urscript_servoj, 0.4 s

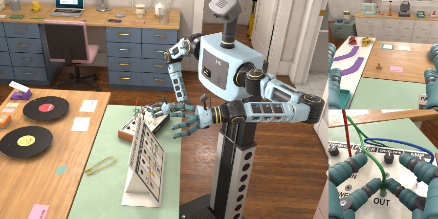R joints -4 60 -87 93 141 94 68, 190 -465 105, 60 -69 -39, -75 -66 2, 38, tips 19 -27 131, 19 27 131, -19 9 129, -19 -10 129. L joints 75 99 -68 119 -60 15 -114, 544 330 630, 88 -45 -15, -45 -89 0, 112, tips 19 66 131, 19 -66 131, -19 -66 131, -19 66 131. Torso joints 934. Base. Camera 1134 1234 1374, -43 -72 -54, -86 50 2
servoj([-0.0732, 1.0415, -1.5177, 1.6306, 2.4531, 1.6364, 1.1864]) # right
rq_move(169) # right
set_thumb([0.019, -0.027, 0.131]) # right
set_index([0.019, 0.027, 0.131]) # right
set_middle([-0.019, 0.009, 0.129]) # right
set_ring([-0.019, -0.010, 0.129]) # right
servoj([1.3067, 1.7292, -1.1914, 2.0848, -1.0553, 0.2567, -1.9924]) # left
rq_move(0) # left
set_thumb([0.019, 0.066, 0.131]) # left
set_index([0.019, -0.066, 0.131]) # left
set_middle([-0.019, -0.066, 0.131]) # left
set_ring([-0.019, 0.066, 0.131]) # left
set_torso([0.934])
set_base([0.000, 0.000, 0.0000])

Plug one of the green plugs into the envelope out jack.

servoj([-0.0741, 1.0191, -1.5155, 1.5929, 2.4528, 1.6210, 1.1955]) # right
set_middle([-0.019, -0.001, 0.124]) # right
set_ring([-0.019, 0.001, 0.125]) # right
servoj([1.3033, 1.7272, -1.1864, 2.0853, -1.0658, 0.2572, -1.9808]) # left
set_base([0.000, 0.000, -0.0002])
